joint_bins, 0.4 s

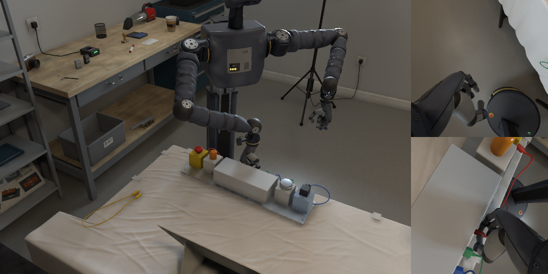R joints 65 22 -101 97 -121 75 51, 468 -38 37, 57 30 -77, -64 -43 -64, 0, tips 17 36 105, 19 56 107, 6 45 63, -10 43 56, -22 42 50. L joints 63 93 -95 128 71 -60 95, 304 343 124, -30 -55 -78, -48 -62 62, 11, tips 17 -29 106, 17 -66 108, 6 -43 74, -10 -40 66, -22 -39 60. Torso joints 720. Base. Camera 1637 -621 1081, -80 24 -55, 29 96 0

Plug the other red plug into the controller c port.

128 137 132 123 135 121 118 1 128 128 128 128 128 128 128 128 128 128 128 128 128 128 128 128 127 128 128 128 127 129 30 128 128 128 128 128 128 128 128 128 128 128 128 128 128 128 128 128 128 128
